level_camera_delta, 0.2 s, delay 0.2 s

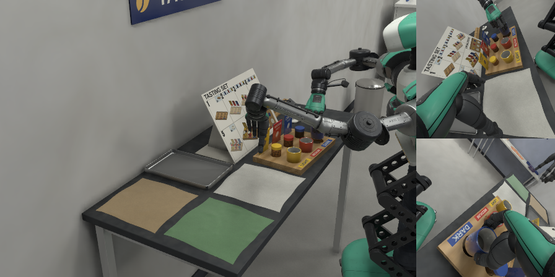R 435 770 1745, 0 100 0, -34 0 -94, 49, tips 15 13 124, 24 77 125, 6 77 125, -10 42 56, -22 42 51. L 160 654 1374, 0 100 0, -16 0 -99, 96, tips 15 12 123, 21 -106 124, 4 -106 125, -13 -107 122, -28 -104 102. Base. Camera 1676, -1 42 91, 100 3 0

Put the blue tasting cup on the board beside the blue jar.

R499509498500500500485t501521496i499489498m500489497r500500500l501499501 L500500500 B500500500
